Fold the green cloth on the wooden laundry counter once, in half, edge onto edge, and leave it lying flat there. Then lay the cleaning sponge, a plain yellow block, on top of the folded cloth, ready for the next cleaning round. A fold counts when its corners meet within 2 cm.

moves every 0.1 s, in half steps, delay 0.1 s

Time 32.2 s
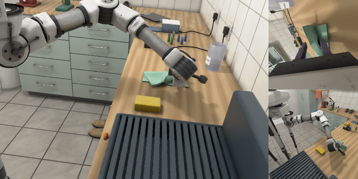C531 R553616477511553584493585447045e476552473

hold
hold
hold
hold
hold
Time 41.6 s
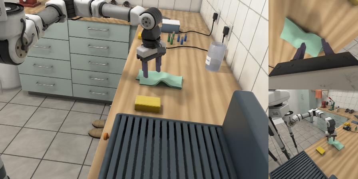C531 R526613470513599509418516445054e435558500

R524506500497532505509
R526510500499532504500
R526512498499532506500
R524512498499532506500
R518510499499534504500
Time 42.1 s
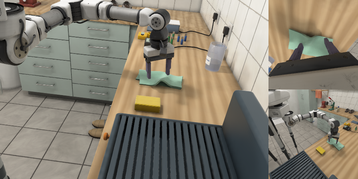C531 R533616469509600503404510474072e443561498

R512506500499534504500
R508504499499530506500
R504502499501518504500
hold
hold
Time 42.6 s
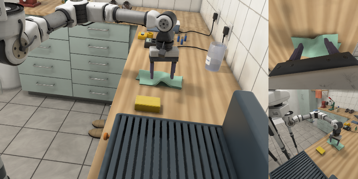C531 R535617469506600500400506498072e446562497

R500504500
R500510500
R498516500
R498522500
R500526500
